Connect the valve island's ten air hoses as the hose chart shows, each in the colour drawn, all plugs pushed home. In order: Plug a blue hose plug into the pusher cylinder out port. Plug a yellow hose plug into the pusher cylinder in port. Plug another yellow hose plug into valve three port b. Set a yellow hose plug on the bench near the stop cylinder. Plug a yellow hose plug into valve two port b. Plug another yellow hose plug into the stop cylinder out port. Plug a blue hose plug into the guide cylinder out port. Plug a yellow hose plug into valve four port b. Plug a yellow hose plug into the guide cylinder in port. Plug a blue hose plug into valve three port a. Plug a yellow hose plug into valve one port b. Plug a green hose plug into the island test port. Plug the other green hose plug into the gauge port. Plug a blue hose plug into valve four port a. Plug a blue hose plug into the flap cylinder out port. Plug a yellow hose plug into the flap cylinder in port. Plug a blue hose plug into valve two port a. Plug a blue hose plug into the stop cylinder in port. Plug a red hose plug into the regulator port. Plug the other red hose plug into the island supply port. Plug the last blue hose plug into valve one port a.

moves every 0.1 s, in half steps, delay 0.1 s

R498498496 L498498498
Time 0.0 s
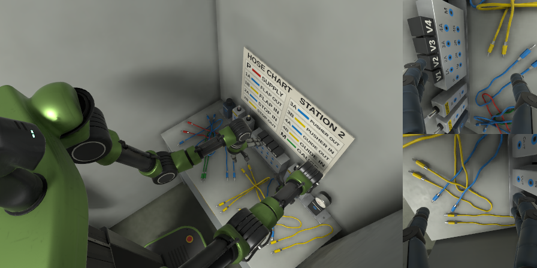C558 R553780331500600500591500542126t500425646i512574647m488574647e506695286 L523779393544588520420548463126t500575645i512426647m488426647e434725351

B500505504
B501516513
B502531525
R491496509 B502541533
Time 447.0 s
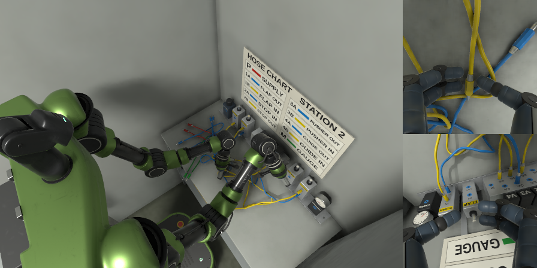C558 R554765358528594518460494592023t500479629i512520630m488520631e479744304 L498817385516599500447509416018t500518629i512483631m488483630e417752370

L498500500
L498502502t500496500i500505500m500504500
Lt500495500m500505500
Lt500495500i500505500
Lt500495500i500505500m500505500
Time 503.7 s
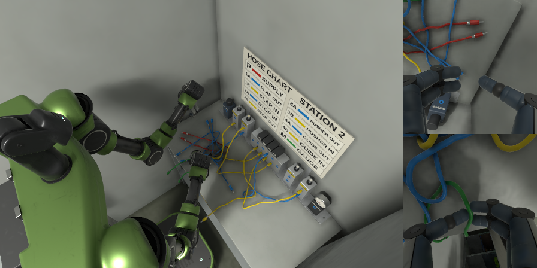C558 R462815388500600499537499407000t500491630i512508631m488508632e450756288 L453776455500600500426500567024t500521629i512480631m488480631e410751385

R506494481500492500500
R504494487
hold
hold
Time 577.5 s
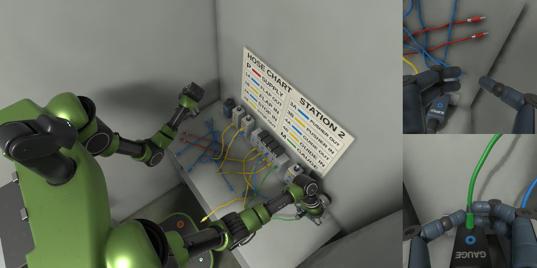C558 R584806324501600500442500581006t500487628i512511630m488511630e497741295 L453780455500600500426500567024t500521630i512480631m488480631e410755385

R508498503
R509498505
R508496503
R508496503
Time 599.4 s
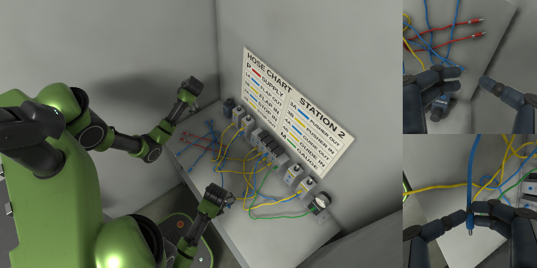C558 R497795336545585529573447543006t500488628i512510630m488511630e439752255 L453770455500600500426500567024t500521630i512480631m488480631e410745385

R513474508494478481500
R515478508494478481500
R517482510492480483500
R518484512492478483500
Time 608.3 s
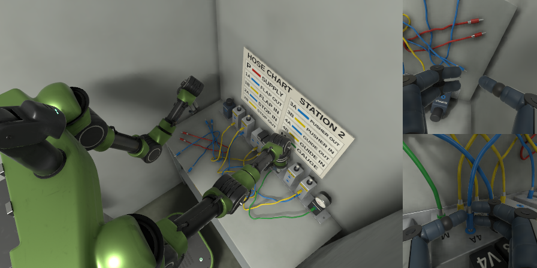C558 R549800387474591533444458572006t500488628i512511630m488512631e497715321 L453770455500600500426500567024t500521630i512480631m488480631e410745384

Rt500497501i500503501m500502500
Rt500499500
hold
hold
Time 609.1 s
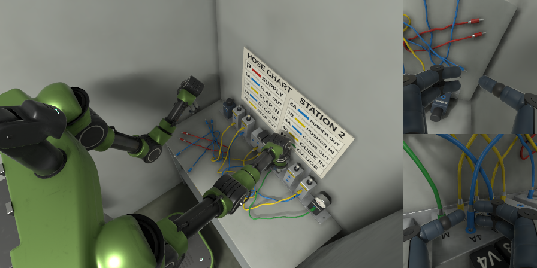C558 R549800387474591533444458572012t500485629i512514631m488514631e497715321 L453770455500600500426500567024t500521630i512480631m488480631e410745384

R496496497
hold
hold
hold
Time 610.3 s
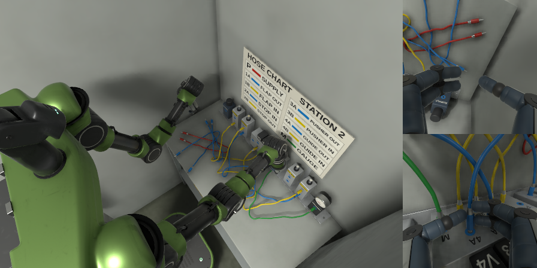C558 R548800387481591538445458572006t500488629i512510631m488512631e492723316 L453770455500600500426500567024t500521630i512480631m488480631e410745384

Ri500487492
hold
hold
Rt500514491
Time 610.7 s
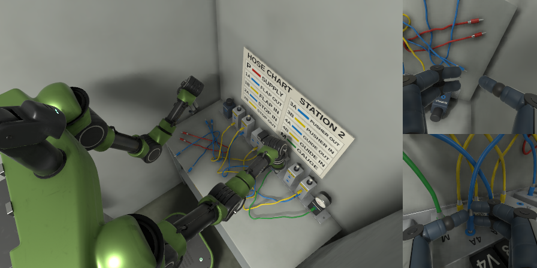C558 R548800387481591538445458572003t500490627i512510631m488511630e492723316 L453770455500600500426500567024t500521630i512480631m488480631e410745384

hold
R500496498
hold
hold
R502496498498496502500
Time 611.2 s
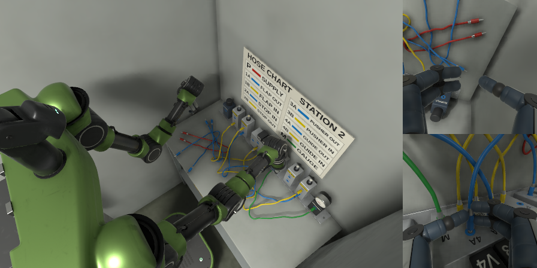C558 R548800387481591538445458572003t500490627i512510631m488511630e492723316 L453770455500600500426500567024t500521630i512480631m488480631e410745384

R501494496499492504500
R504494498499494504500
R504498500
R504498501t500510494i500490494m500490494
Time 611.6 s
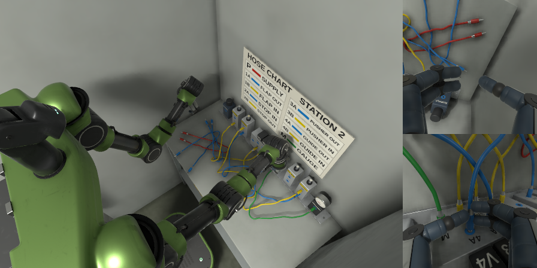C558 R548800387478590536444457571003t500491627i512510631m488511630e493721317 L453770455500600500426500567024t500521630i512480631m488480631e410745384

R506498501t500508496i500492495m500492496
R506498503t500505498i500494497m500494497
R509498505t500503499i500495497m500496498
R509498505t500501500i500497498m500497499
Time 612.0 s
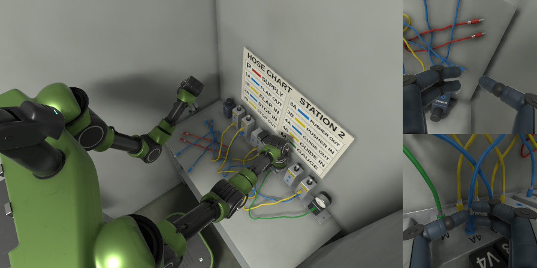C558 R549800387477590536444457571003t500490628i512510631m488511631e494720318 L452770455500600500426500567024t500521630i512480631m488480631e410745385

R511498505
R508500503
R506502503
Ri500496498
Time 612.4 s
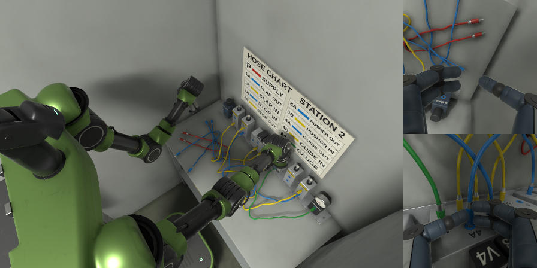C558 R550799388477590536444457571004t500490628i512511631m488511631e496717320 L453770455500600500426500567024t500521630i512480631m488480631e410745385

Rt500502499m500497498
hold
hold
R500500498t500501500i500498499m500498499
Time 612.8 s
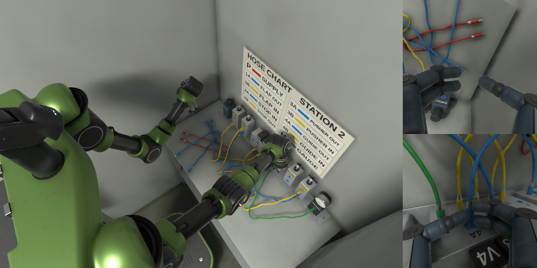C558 R550799388477590536444457571004t500490627i512511631m488511631e497716320 L452770455500600500426500567024t500521630i512480631m488480631e410745385

R496500497t500499500i500500501m500500501
R491502493t500498500i500502500m500502500
R487504490t500497500i500503500m500503500
R487504490t500496501i500504500m500504500
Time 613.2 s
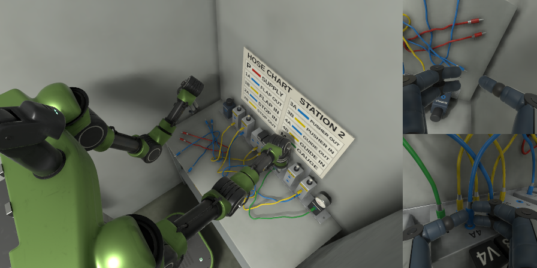C558 R550799388478590536444457571005t500489627i512511631m488512631e496718319 L453770455500600500426500567024t500521630i512480631m488480631e410745385

Rt500497500i500503500
R493498495t500498500i500502500m500502500
Rt500498501
hold
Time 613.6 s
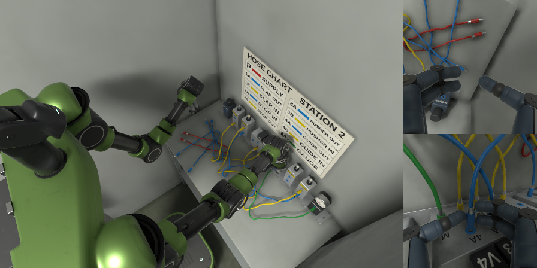C558 R549800387477590536444458571013t500486628i512515631m488516631e494720318 L453770455500600500426500567024t500521630i512480631m488480631e410745384

hold
Rt500499501
Rt500499501
R498496500501504496500
R498496500503506496500t500505501i500495500m500495500
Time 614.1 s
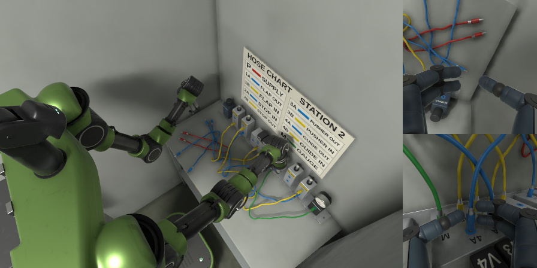C558 R549800387477590536444458571015t500484629i512516631m488516631e494720318 L453770455500600500426500567024t500521630i512480631m488480631e410745384

R498498500t500505500
Rt500505500i500495500m500495500
Rt500500499i500494499m500494499
Rt500507495i500495497m500495497
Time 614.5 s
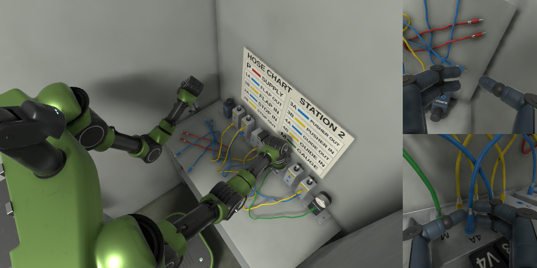C558 R549800388480590538445458572008t500487630i512512631m488512631e493722317 L453770455500600500426500567024t500521630i512480631m488480631e410745384

Rt500514491i500490494m500490494
Rt500520486i500487491m500487491
Rt500518487m500487492
hold
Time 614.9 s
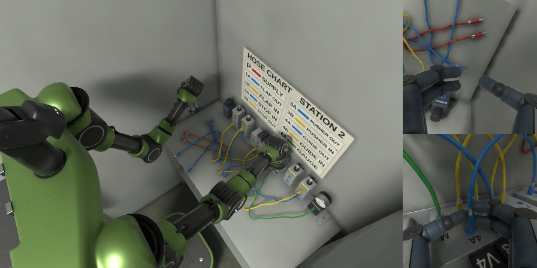C558 R549800388480590538445458572005t500489629i512511630m488511630e493722317 L453770455500600500426500567024t500521630i512480631m488480631e410745384

hold
hold
R502498498500498498500
R504496498
R504496500
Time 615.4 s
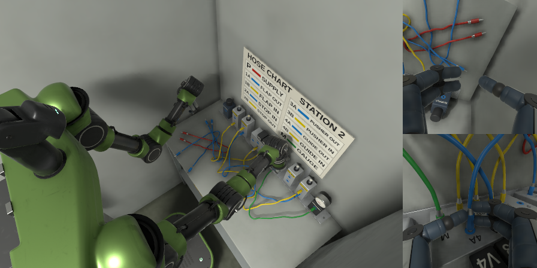C558 R549800387480590538444458572005t500489628i512511630m488511630e493722317 L453770455500600500426500567024t500521630i512480631m488480631e410745384

R506496501
hold
R508496503
R508496503
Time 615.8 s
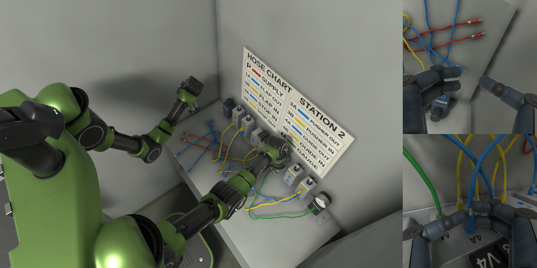C558 R549800388480591537444458572005t500489628i512511630m488511630e493721317 L452770455500600500426500567024t500521630i512480631m488480631e410745384

R508496503
hold
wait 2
R508494503
R511494505
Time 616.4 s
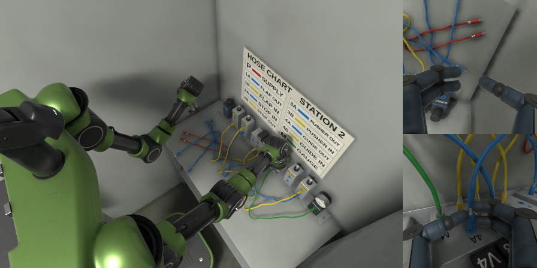C558 R549800388480591537444458572005t500489628i512511630m488511630e494720318 L452770455500600500426500567024t500521630i512480631m488480631e410745385

hold
R508494503
hold
hold
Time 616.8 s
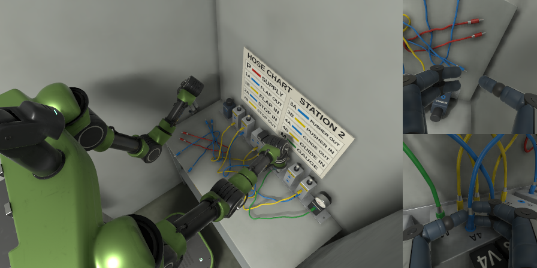C558 R550800388480591537444458572005t500489628i512511630m488511630e494719318 L453770455500600500426500567024t500521630i512480631m488480631e410745385

hold
R504494501
hold
R502496502
R500496500
R500496498
R498496496
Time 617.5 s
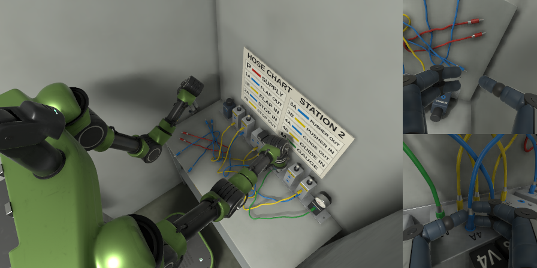C558 R550800388480591538444458572005t500489628i512511630m488511630e494720318 L453770455500600500426500567024t500521630i512480631m488480631e410745385

hold
hold
hold
hold
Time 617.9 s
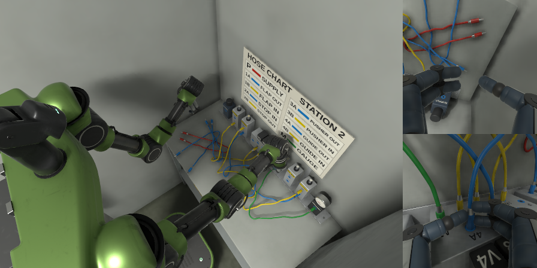C558 R550800388480591538444458572004t500489628i512511630m488511630e494720318 L453770455500600500426500567024t500521629i512480631m488480631e410745385

Rt500512492i500491494m500491494
R500496498t500501498i500499498m500499498
Rt500494501i500505500m500504500
Rt500493501i500506500m500505500
Rt500493502m500505501
Rt500496501m500503500
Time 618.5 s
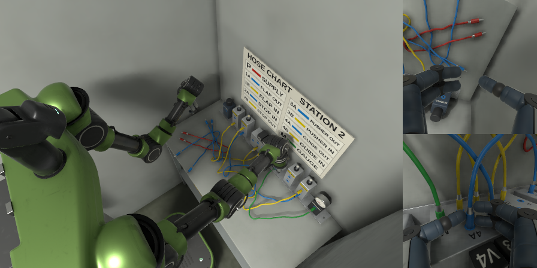C558 R550800388480590538444458571012t500485629i512514630m488514630e494720318 L453770455500600500426500567024t500521630i512480631m488480631e410745384

Rt500499500i500501500m500501500
Rt500501500
Ri500499500
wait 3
R492482487500500496500 L503500496504494498500
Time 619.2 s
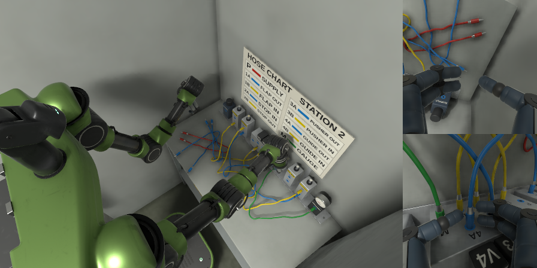C558 R550800388480591538444458572017t500482629i512516630m488517630e494720318 L453770455500600500426500567024t500521630i512480631m488480631e410745384

R487464477495500489500 L507500493505488493500
R483436458488504481500 L511502489508480485500
R485418441483506478500t500499500i500501500m500501500 L514504486511476478500
R487412431482512472500 L516508484513472474500
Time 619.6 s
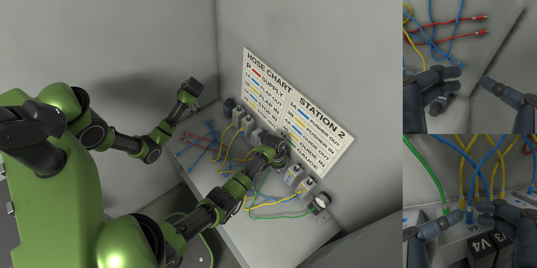C558 R548792384488593534442466574017t500482629i512516630m488517630e488727314 L454770455506600504420502561024t500521630i512480631m488480631e410746384

R491416427484518470500t500498500i500502500m500502500 L518508486513470472500
R499424426484524470500 L520510485511470472500
R507430425486528471500t500498500i500503500m500502500 L523512487509470473500
R512440432487528479500 L524516485507468473500
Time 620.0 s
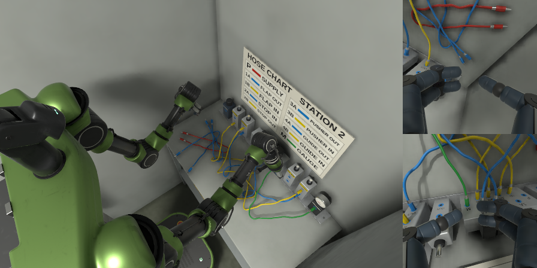C558 R548776369511597523448486584021t500480630i512518630m488519631e478737305 L459772452523596515411514543024t500521630i512480631m488480631e405748379

R513450442488526485500 L524518485505468473500
R513464456489520493500t500499500 L524520485503468473500
R510476467492514497500 L525520487501468474500
R505486479494508499500 L527522487497466476500
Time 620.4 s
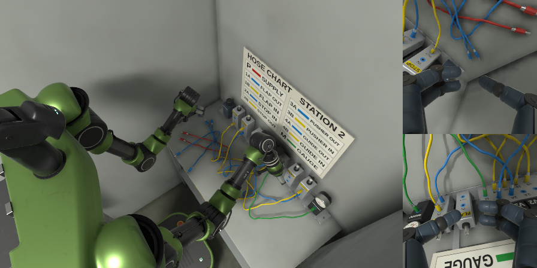C558 R550770361520597516458494591024t500479630i512520630m488520631e478738304 L463776450533592522408527528024t500521630i512480631m488480631e403749376

L529526486495466476500
L531528488493466477500
L531530488491466479500
L532530486488464481500
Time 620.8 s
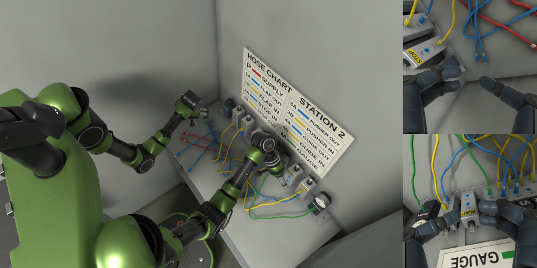C558 R551769359521597513461496592024t500479630i512520630m488520631e478738304 L469781448541587527409541506024t500521630i512480631m488480631e402749374

L536532485486464484500
L537534487484464484500
L537538491482466488500
L539542491479466491500
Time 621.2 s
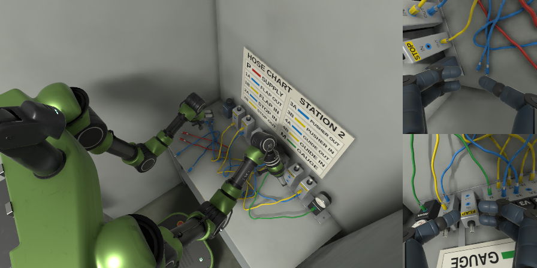C558 R551769359521597513461496592024t500479630i512520630m488520631e478738304 L475787446543585529415549482024t500521630i512480631m488480631e404749375

L541544493477466495500
L539546493478466499500
L538546495478466501500
L534544496480470502500
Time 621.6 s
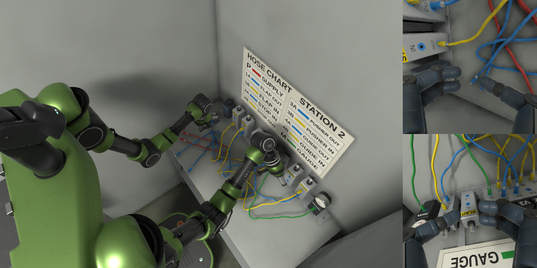C558 R551769359521597513461496592024t500479630i512520630m488520631e478738304 L484797445539589526424546455024t500521630i512480631m488480631e411746381

L530538494482474502500
L524528495488480500500
L516520496492486499500
hold
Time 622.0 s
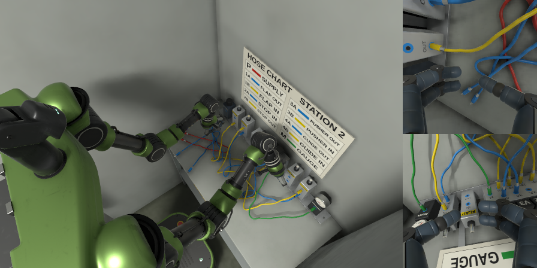C558 R551769359521597513461496592024t500479630i512520630m488520631e478738304 L488803445535591523430541441024t500521630i512480631m488480631e416743385

hold
hold
hold
L500504500496500499500
L500512504492500497500
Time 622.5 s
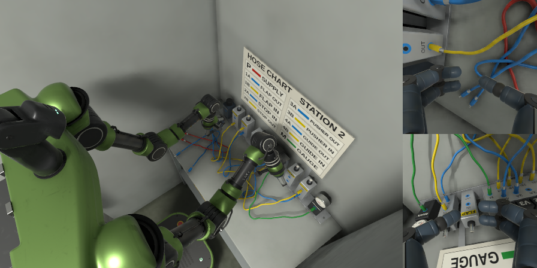C558 R551769359521597513461496592024t500479630i512520630m488520631e478738304 L489804445534591522432541440024t500521630i512480631m488480631e417743386

L503524510486502498500
L505532511481504496500t500499500m500501500
L505538511480504499500i500501500
L503540510480502500500
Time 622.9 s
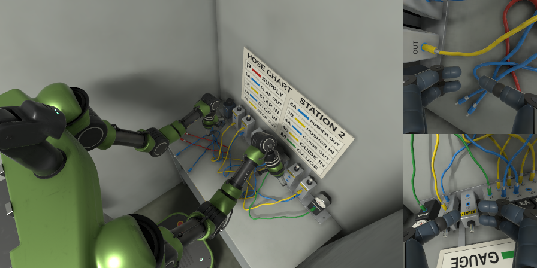C558 R551769359521597513461496592024t500479630i512520630m488520631e478738304 L490809446536592513431536437023t500521629i512480631m488480631e419741390

L503538508484500504500t500497499i500502499m500502499
L502536504487500508500t500499500i500501500m500501500
L500534502491500509500t500498499i500502499m500502499
L498528498493500509500t500501500i500500501m500500501
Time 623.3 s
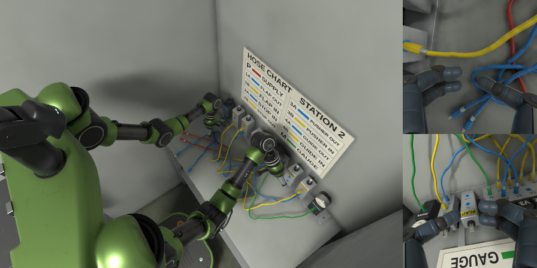C558 R551769359521597513461496592024t500479630i512520630m488520631e478738304 L490816448533594504430527434020t500519629i512482630m488482630e425734398

L498520496t500498500i500501500m500501500
L498512496499500504500t500500501
L498506496i500501500
hold
